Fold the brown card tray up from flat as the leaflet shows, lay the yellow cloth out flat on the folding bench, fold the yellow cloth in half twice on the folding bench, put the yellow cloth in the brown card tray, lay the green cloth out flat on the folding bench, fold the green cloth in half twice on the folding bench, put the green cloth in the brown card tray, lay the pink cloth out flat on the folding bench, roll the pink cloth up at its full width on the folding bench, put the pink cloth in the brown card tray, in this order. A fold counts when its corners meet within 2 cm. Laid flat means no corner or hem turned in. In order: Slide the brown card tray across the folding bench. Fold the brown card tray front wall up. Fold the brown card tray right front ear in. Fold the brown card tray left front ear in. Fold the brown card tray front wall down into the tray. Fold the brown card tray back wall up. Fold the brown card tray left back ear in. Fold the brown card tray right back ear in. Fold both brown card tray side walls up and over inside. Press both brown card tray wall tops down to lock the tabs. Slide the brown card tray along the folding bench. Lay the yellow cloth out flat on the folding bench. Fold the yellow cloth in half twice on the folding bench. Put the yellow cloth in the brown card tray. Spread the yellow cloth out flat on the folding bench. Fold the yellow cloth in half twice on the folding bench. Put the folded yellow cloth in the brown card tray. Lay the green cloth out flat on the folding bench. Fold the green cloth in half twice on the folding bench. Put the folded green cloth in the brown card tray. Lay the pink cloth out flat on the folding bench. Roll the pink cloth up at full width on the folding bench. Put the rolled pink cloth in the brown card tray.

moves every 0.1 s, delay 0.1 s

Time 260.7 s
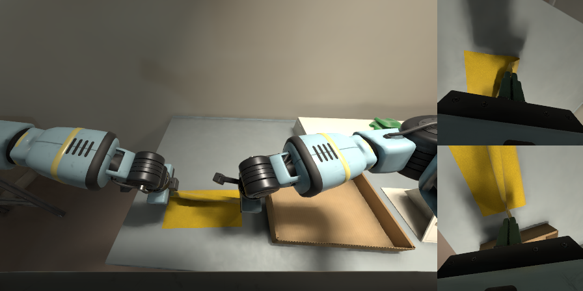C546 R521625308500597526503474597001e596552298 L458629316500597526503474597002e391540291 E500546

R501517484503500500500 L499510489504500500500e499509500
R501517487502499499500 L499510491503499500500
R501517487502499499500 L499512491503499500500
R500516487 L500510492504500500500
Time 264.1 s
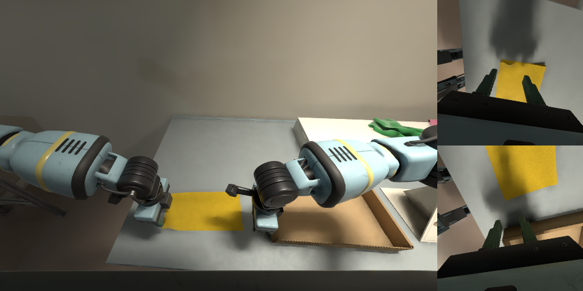C546 R529626292499600500513500599036e605553294 L456630299500600501512500599055e389539289 E500546

R516493506500518500500 L501502505500518500500
R516495506500519499503 L501503504500518500500
R517495506500519499500 L502502503500519500500
R517495506500518500503 L502502504500518500500
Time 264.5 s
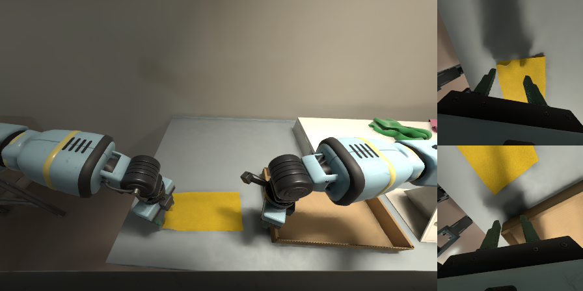C546 R537624294500600500540500591042e612553289 L457631300500600500540500592059e390539290 E500546

R516495506500518500500 L501503504500518500500e505497503
R516495506500518500503 L501503504500518500500
R517495506500518500500 L501502504500518500500
R518495506500518500503 L501503503500518500504
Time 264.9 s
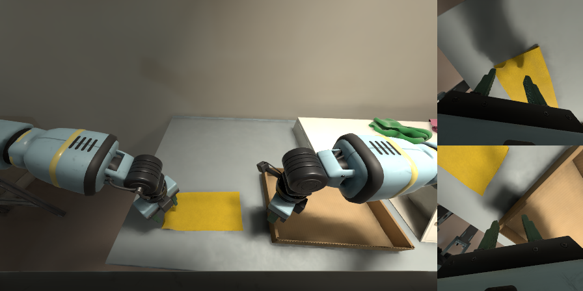C546 R544621297500600500564500576048e619552283 L457632302499600500564500577059e392538291 E500546

R518495506500518500500 L502503503500518500500
R517495506500519500503 L502503504500518500500
R517496506500519500500e511495489 L502503504500518500500e500507501
R517497506500518500503e510494489 L502503504499518500500e499510500
